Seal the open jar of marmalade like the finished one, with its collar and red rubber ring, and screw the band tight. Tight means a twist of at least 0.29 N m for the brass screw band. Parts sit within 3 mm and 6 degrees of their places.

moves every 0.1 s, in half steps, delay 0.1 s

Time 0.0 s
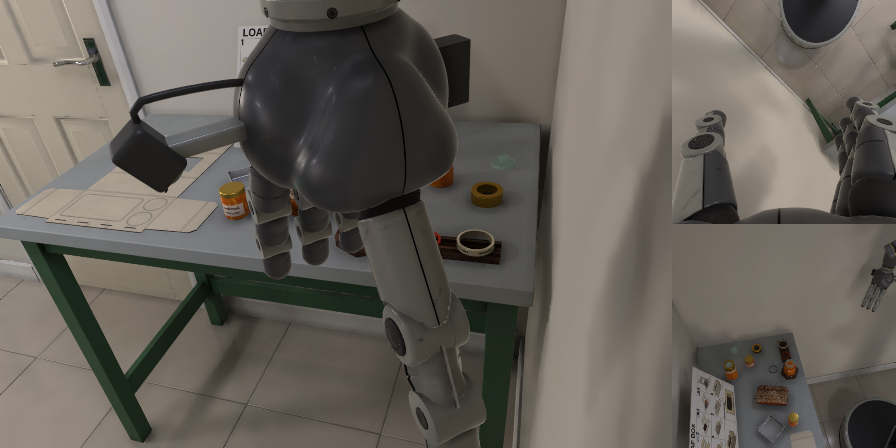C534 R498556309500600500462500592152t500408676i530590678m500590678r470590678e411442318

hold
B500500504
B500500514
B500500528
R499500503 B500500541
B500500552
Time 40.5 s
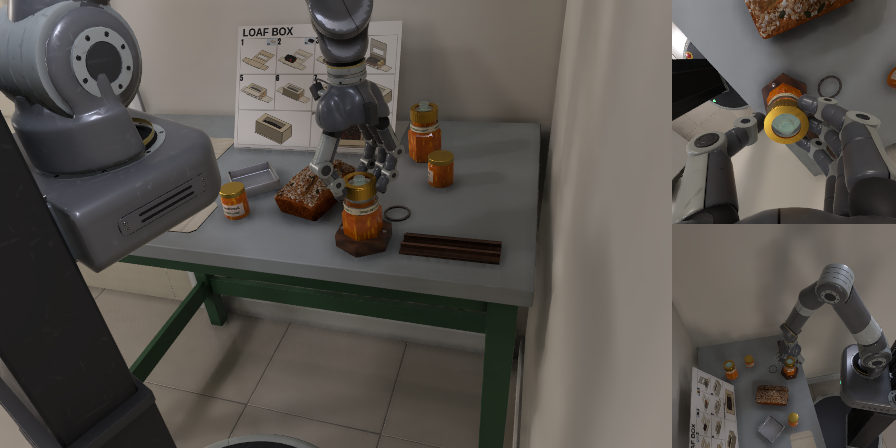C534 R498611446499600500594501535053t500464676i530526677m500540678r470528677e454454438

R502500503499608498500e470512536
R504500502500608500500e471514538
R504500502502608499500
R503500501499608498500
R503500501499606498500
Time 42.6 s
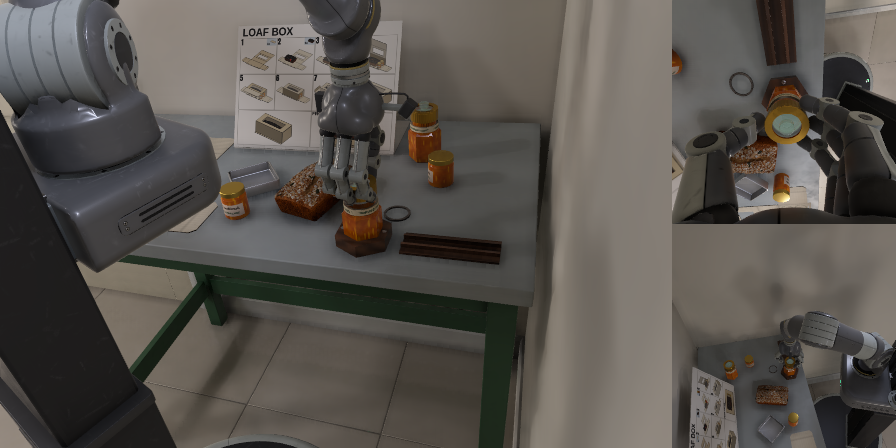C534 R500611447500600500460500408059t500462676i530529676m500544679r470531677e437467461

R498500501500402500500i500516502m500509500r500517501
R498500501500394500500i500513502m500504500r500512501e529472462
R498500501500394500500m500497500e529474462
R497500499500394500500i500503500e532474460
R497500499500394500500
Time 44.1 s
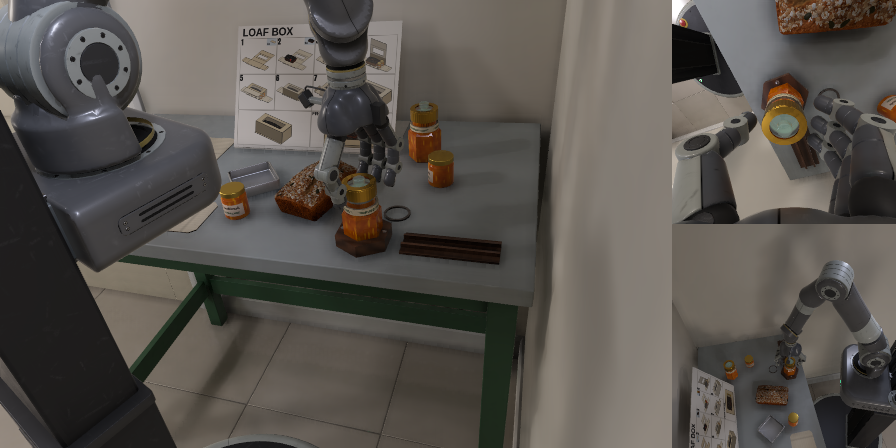C534 R498612446500600500550500586074t500451676i530547678m500548678r470547678e461452430

R502500499500394500500e519498477
R502500499500392500500
R503500498498394501500
R503500498498396501500
R503500501500410500500
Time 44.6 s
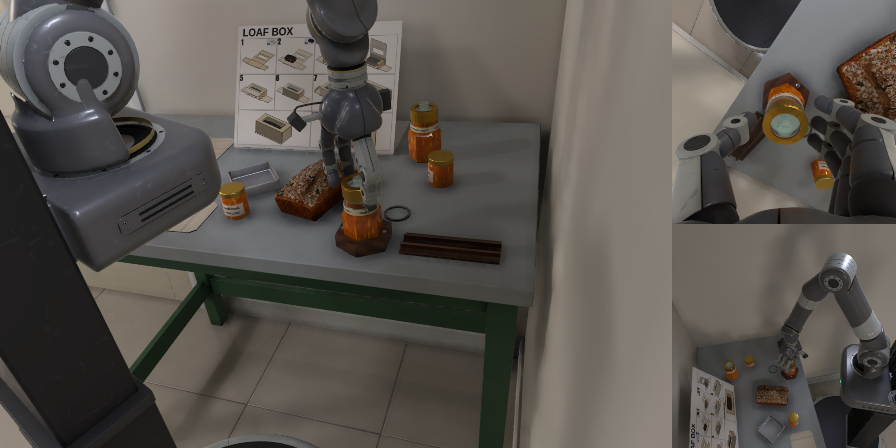C534 R499612445500600500451500587074t500451676i530547678m500548678r470547678e467452423

R501500502500430500500t500504500i500496500m500496500r500496500
R501500502500452500500t500512500i500488500m500488500r500488500
R501500502500472500500t500512500i500488500m500488500r500488500
R500500500501488502500t500512500i500488500m500488500r500488500
Rt500503500i500499500m500499499r500499500
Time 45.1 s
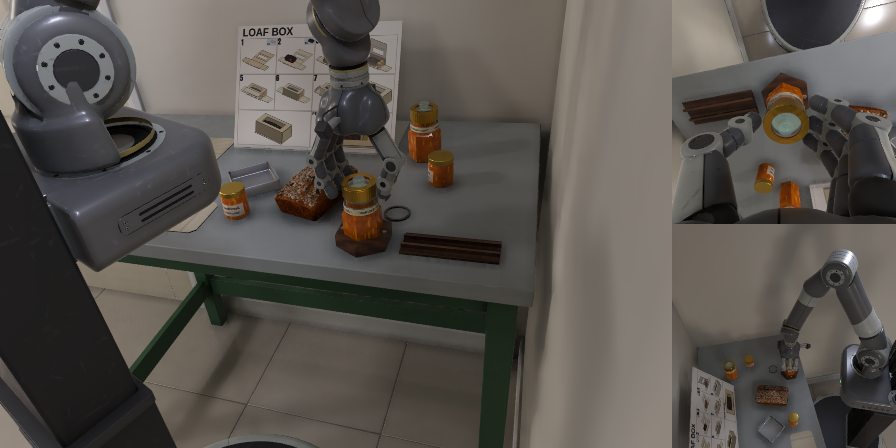C534 R499612446500600500414500552057t500460676i530537678m500540679r470537678e470452420

R501500497500502500500t500502499i500501500m500497499r500501500
R499500498500506500500t500507498i500499499m500493498r500499499
R497500499500522500500t500512497i500495499m500489498r500495499
R499500498500542500500t500512497
R499500498500568500500t500514497i500494499m500486498r500494499
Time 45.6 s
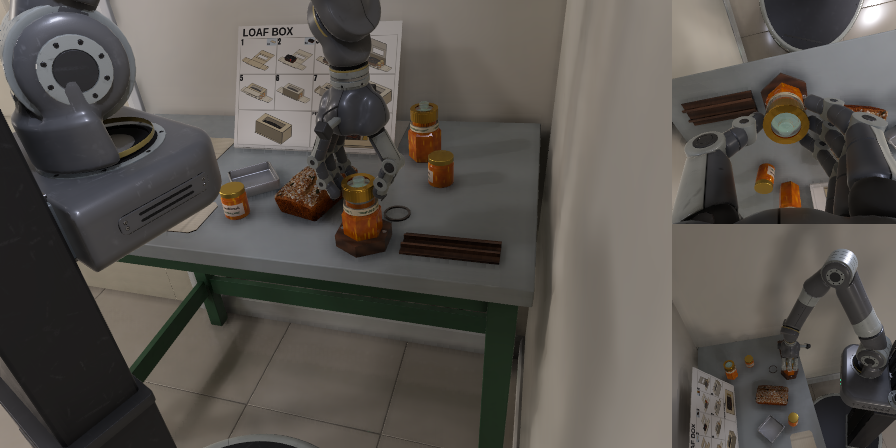C534 R499612446500600500421500561054t500464675i530532677m500541678r470533677e469452420

R497500499500592500500i500495499m500485498r500495499
R496500500500602500500t500513497i500496499r500496499
R497500502500602500500t500513497i500496500m500483497r500497500e474502534
R498500504500600500500e473504537
R498500504500600500500e477504532
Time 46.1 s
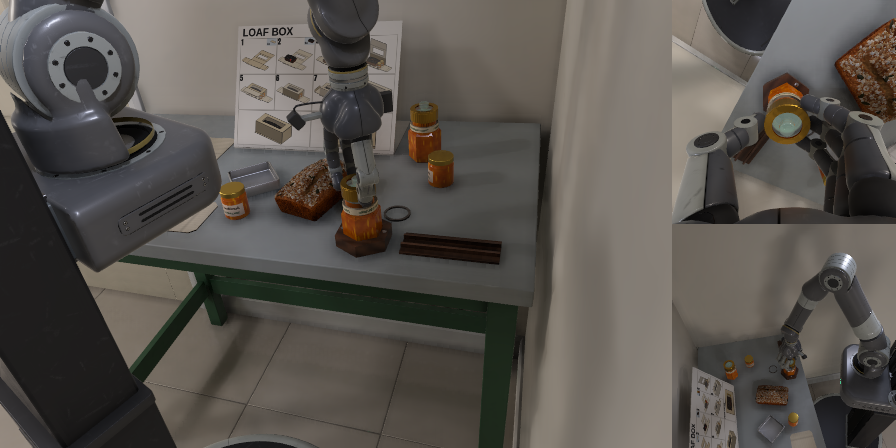C534 R499612446500600501498499600053t500465675i530529677m500541679r470527676e463452428

R499502503500602500500e480504528
R499502503500602500500e478506529
R500502504500600500500e477506532
R500502504500600500500e478508534
R500502504500602500500e477510532
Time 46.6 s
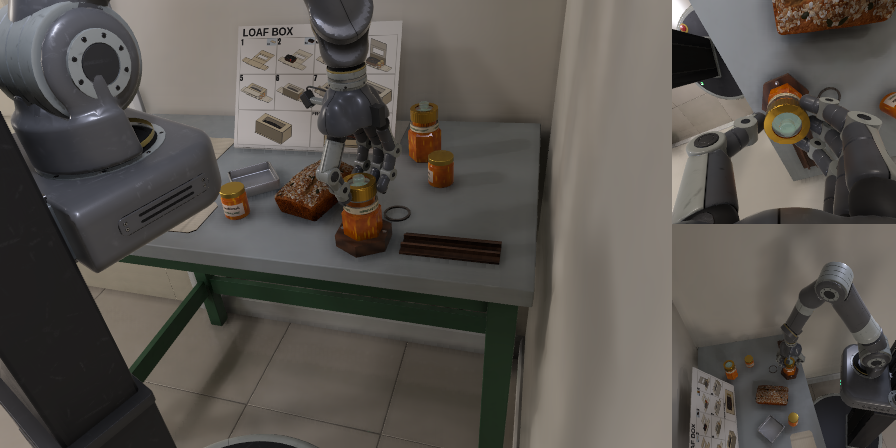C534 R498612446500600500582500557053t500465675i530529677m500541679r470527677e457454436

R502502503500602500500e475512533
R502502503500600500500e475512536
R505502504500600500500e475514536
R505502504500602500500e474516539
R504502500498602501500e472520540
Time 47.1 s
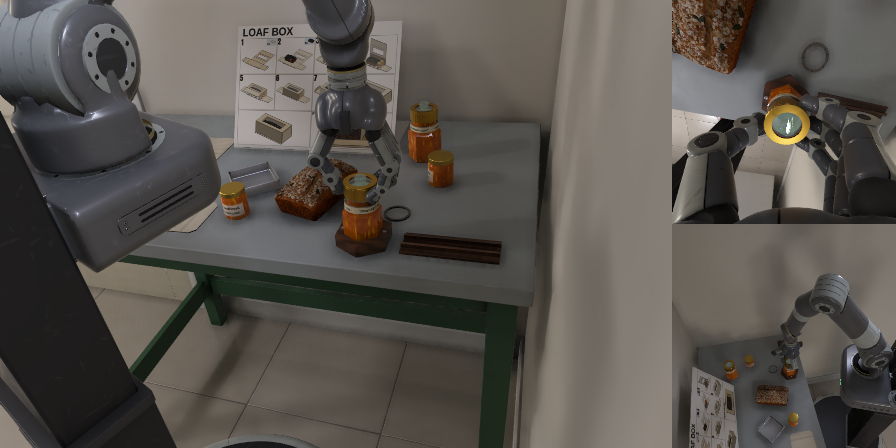C534 R499612447500600501593500464053t500465675i530529677m500541679r470527677e450457446

R504502500497600499500e472522540
R504502500499600498500e471524541
R504504500500602500500
R503504498500602500500
R503502498499602498500
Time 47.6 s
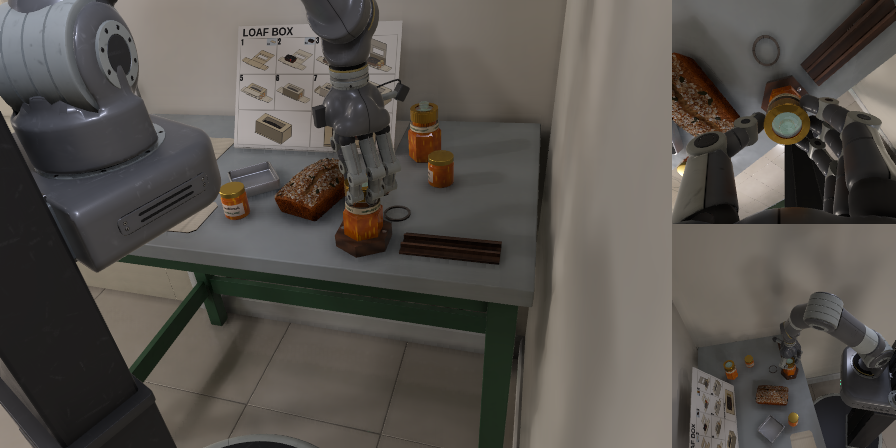C534 R499613447500600500521500402053t500465675i530529677m500541678r470527677e441464457

R503502498500598500500
R502502499500580500500
R501502497500558500500
R501502497500532500500
hold
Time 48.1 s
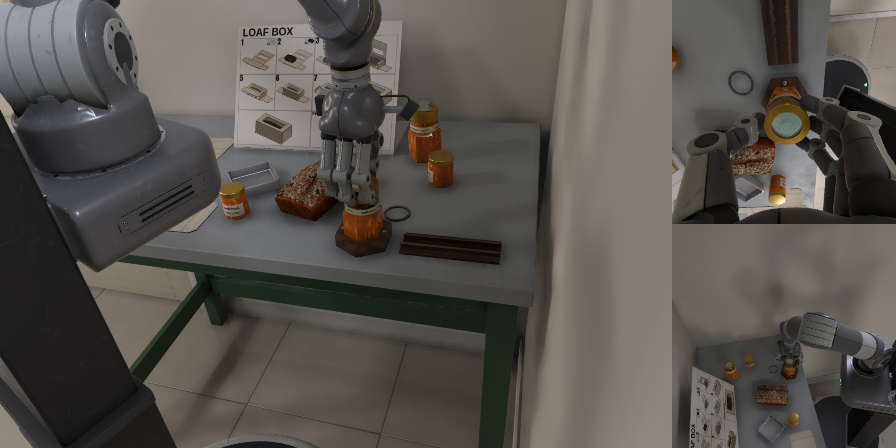C534 R500613447500600500449500414053t500465675i530529677m500541678r470527677e436471465

hold
Rt500510498m500487498
Rt500503500i500499500m500496500
R500502500t500499500i500501500m500501500r500501500
R500502500500494500500t500498500i500502500m500502500r500503500
R500502500500474500500t500497500i500504500m500503500r500504500
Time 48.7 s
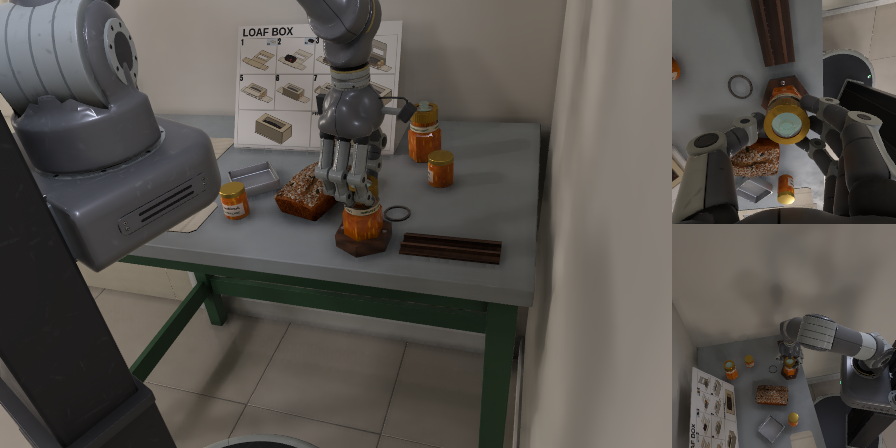C534 R500613447500600500449500414057t500463676i530530677m500543679r470528677e436471465

R500500500500450500500t500496500i500505500m500504500r500505500
R500498500500424500500t500488500i500516501m500511500r500518501
R498498501500402500500m500508499r500521500
R498500501500392500500t500492500i500511500m500503499r500515500
R497500499500392500500m500497499r500505500
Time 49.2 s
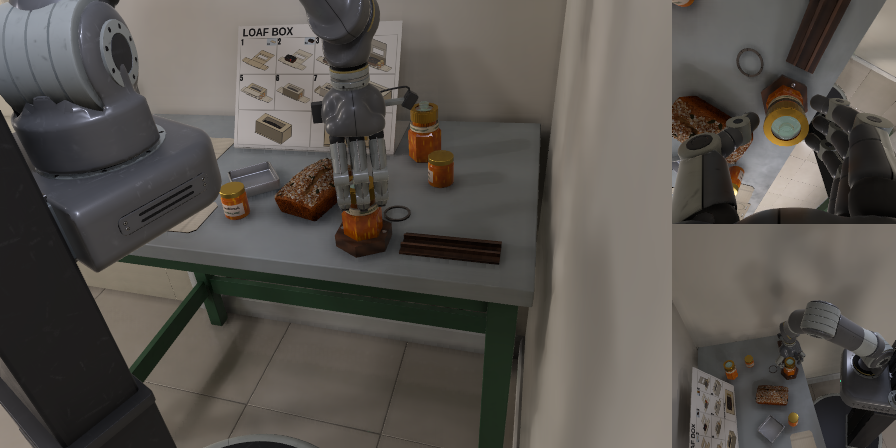C534 R499613447500600499523499403076t500452676i530545678m500551678r470548677e443463456

R497498499501392502500m500496500r500499501
R496498500501392502500e529476459
R497500499500392500500e529480462
R497500499500394500500e530482461
R499500498501394502500e530484461
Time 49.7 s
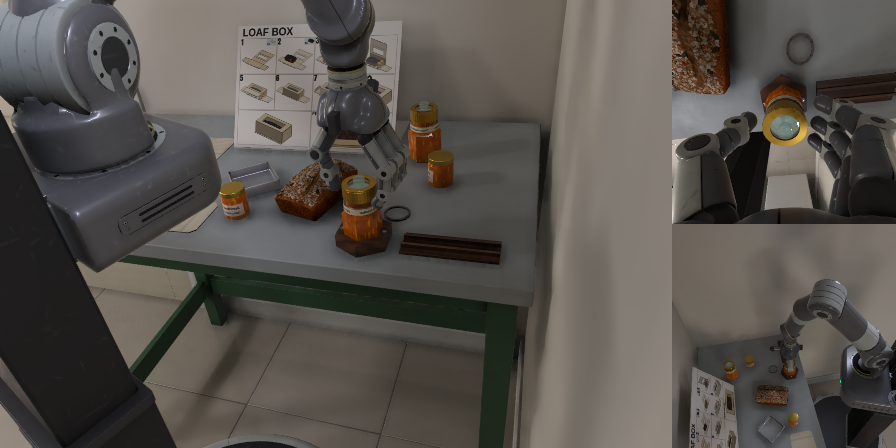C534 R499613447500600500596499471073t500451676i530547678m500548678r470548678e451457445

R498500497501392502500
R498500497500392500500
R500500496500392500500
R501500497500394500500
R502500496500394500500
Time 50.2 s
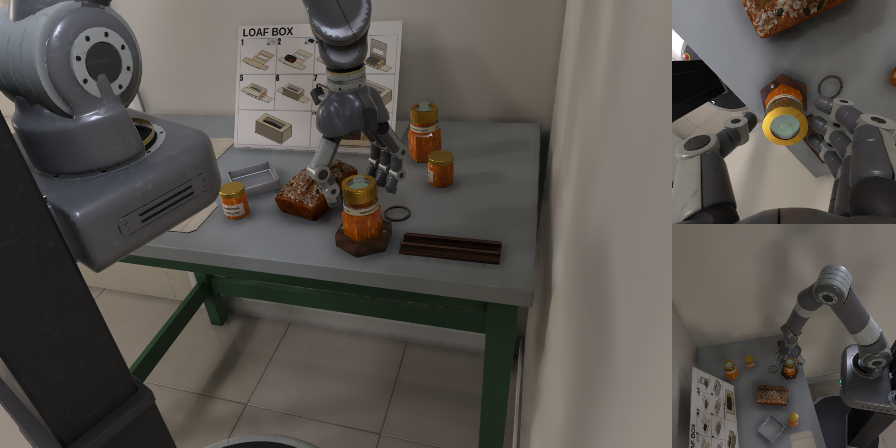C534 R498613446500600500573500569073t500451676i530547678m500548678r470548678e459454434

R501500497500392500500
R499500498501392502500
R502500499500392500500
R506500499500396500500
R503500501500412500500e516500484
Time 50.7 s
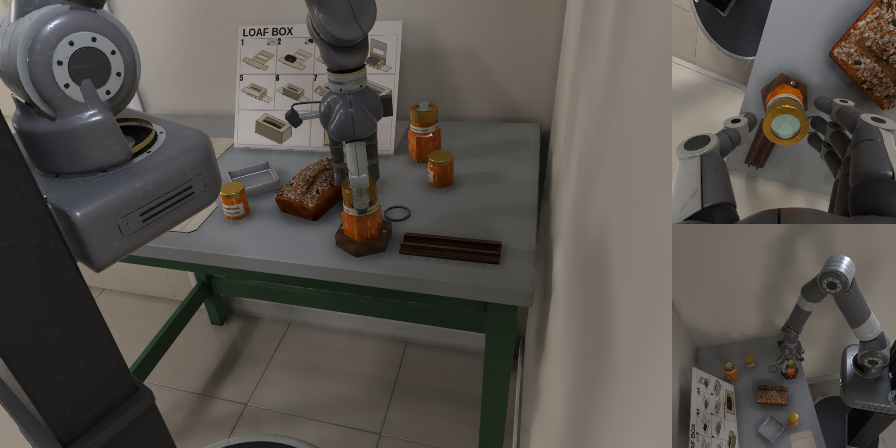C534 R499613446500600500478500597073t500451676i530547678m500548678r470548678e466453425

R503500501500430500500t500504500i500496500m500496500r500496500
R500500500500452500500t500512500i500488500m500488500r500488500
R500500500500472500500t500512500i500488500m500488500r500488500
R500500500500488500500t500512500i500488500m500488500r500488500
Rt500499500i500501500m500499500r500500499
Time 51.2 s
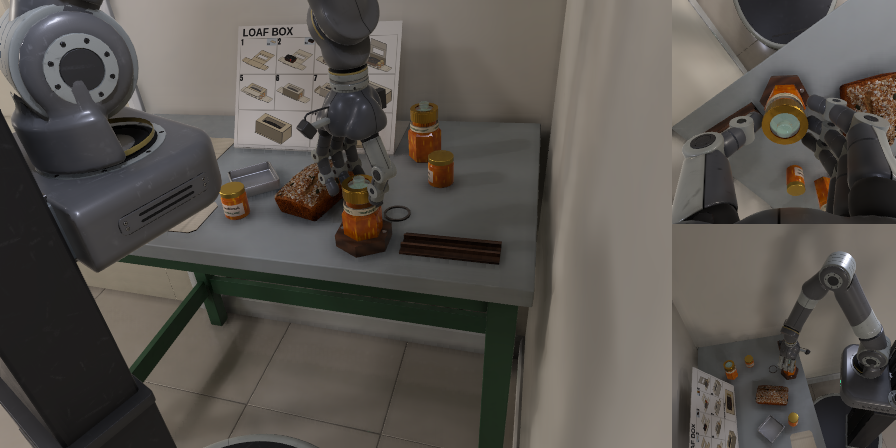C534 R499613446500600500440500580055t500461676i530535678m500539679r470535678e468453423

Rt500504499i500500499m500496499r500500499
R499500498500506500500t500511497i500498499m500493498r500497499
R499500498500520500500t500516496i500493499m500490498r500493499
R499500498500540500500i500494499
R498500501500572500500t500515496i500493499m500484497r500493499
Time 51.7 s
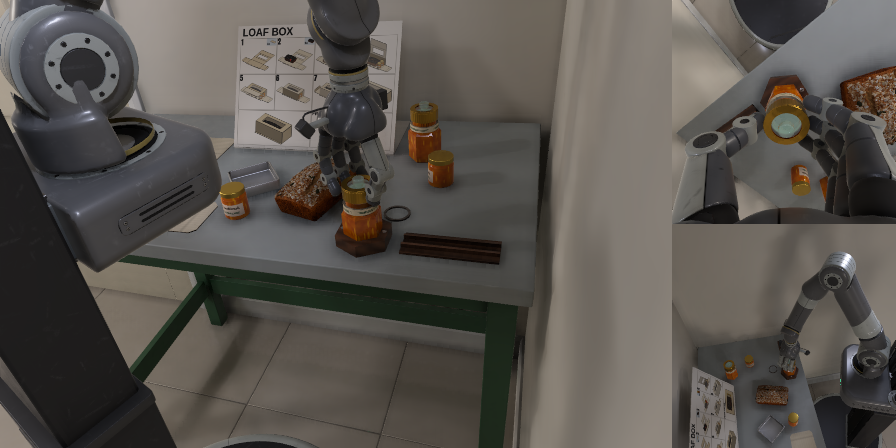C534 R499613445500600500454500589053t500465675i530531677m500541678r470530677e467453424

R497500502500598500500i500494499m500482497
R497500502500606500500t500515497m500481497
R497500502500608500500r500497500
R498500504500608500500
R500500504500608500500
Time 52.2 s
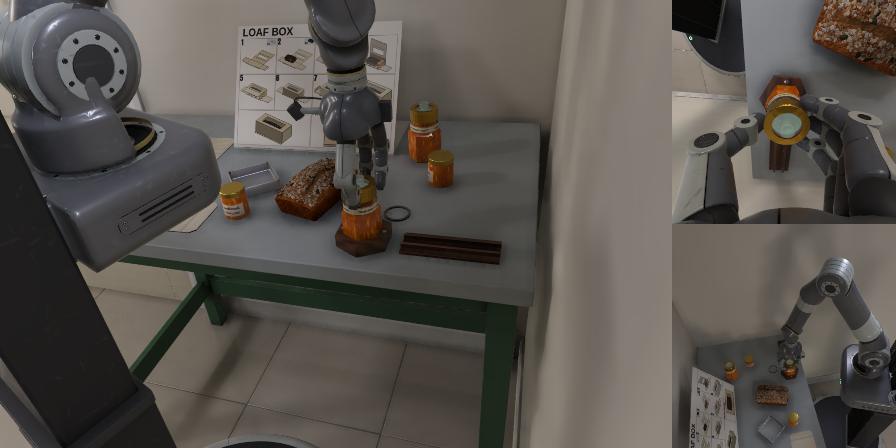C534 R498613446500600500550500587053t500465675i530528677m500541679r470526677e462453431

R500502504500608500500e472508540
R500502504500608500500
R501500506500608500500
R503502505500608500500
R502502503500608500500
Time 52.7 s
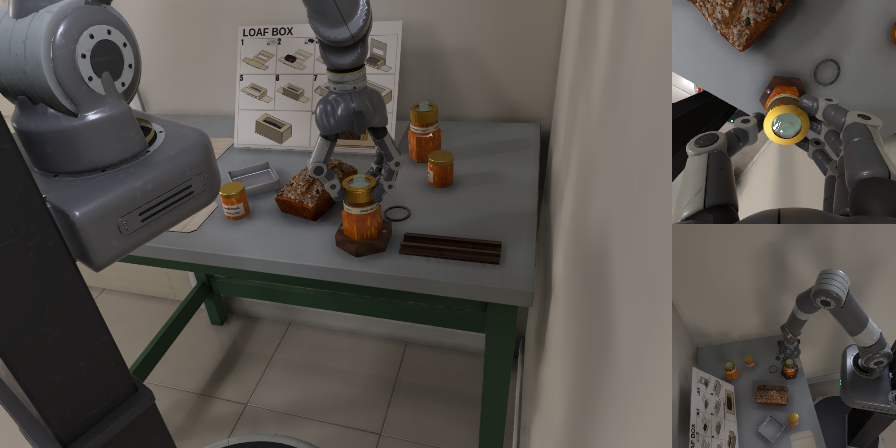C534 R498613447500600500600500501053t500464675i530528677m500540679r470526677e454456442

R502502503500608500500
R502502503499608498500
R504502502499608498500
R504502500500608500500
R504502500500604500500e466530545
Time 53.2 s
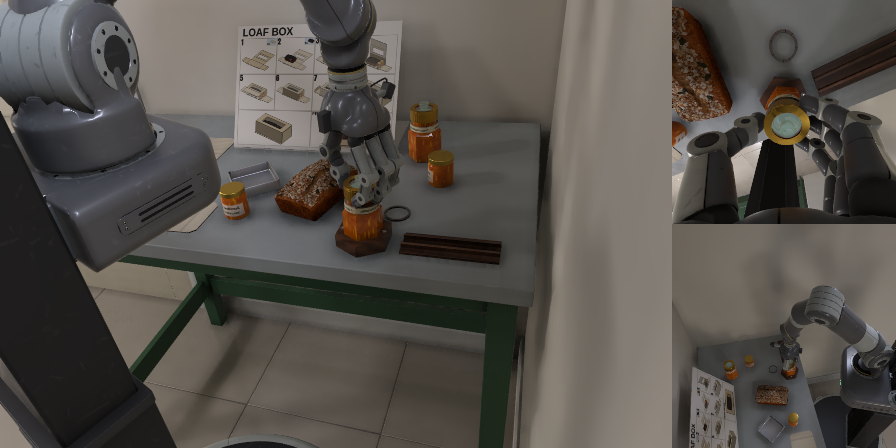C534 R499613447500600500551500414053t500464675i530528677m500541679r470526677e446461453

R504502500500592500500
R504502500501578497500
R503502498502560499500
R502502499500544500500
R502502499500530500500
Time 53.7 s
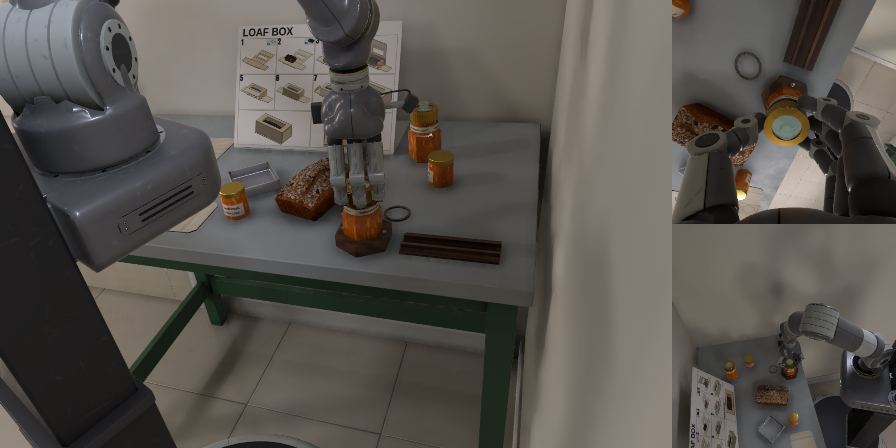C534 R499614447500600500487500401053t500465676i530525676m500541679r470529678e439467461

R501502497500520500500r500494498
R501502497500512500500
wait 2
Rt500512497m500486497r500495498
Rt500504499m500495499r500498499
R502500499t500499500i500501500m500501500r500501500
Rt500498500i500502500m500502500r500502500
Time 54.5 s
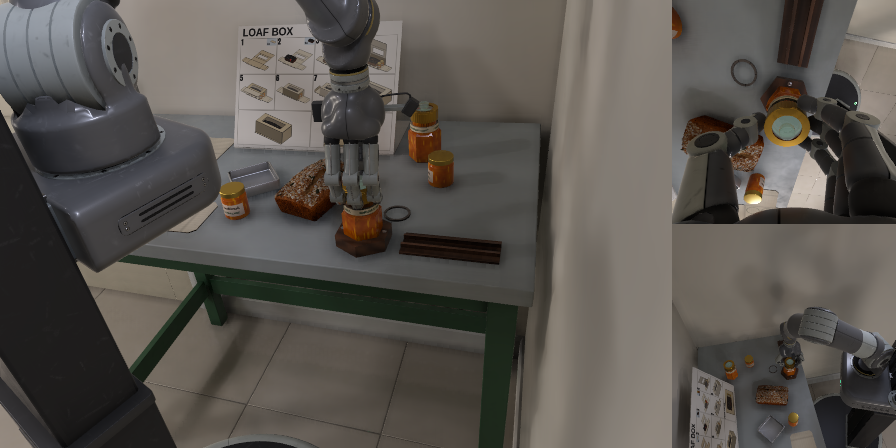C534 R500614447500600500478500402055t500463676i530525676m500542679r470530677e439468462

Rt500497500i500504500m500503500r500503500
Rt500496500i500505500m500504500r500504500
Rt500488500i500517501m500511499r500516500
Rt500486500i500520501m500511499r500518500
Ri500517501m500506499r500513500
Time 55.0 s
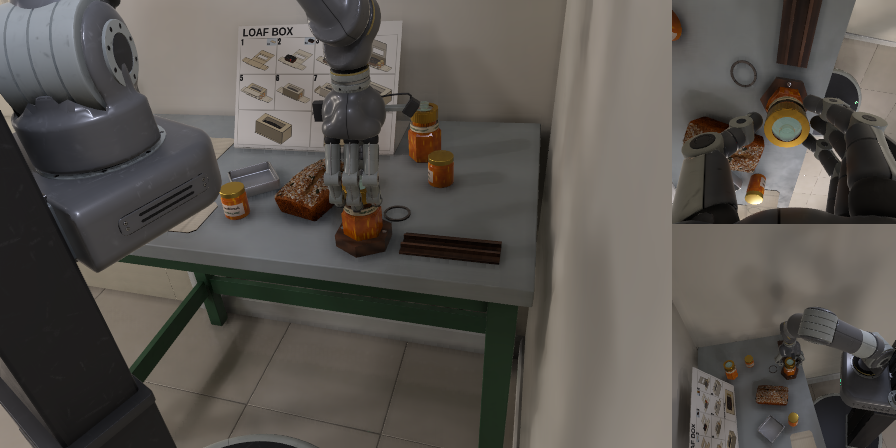C534 R500614447500600500477500403075t500453676i530541677m500552678r470545678e439468462

Ri500509501m500499500
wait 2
Ri500501500
Rr500501501
R500498500
R500484500
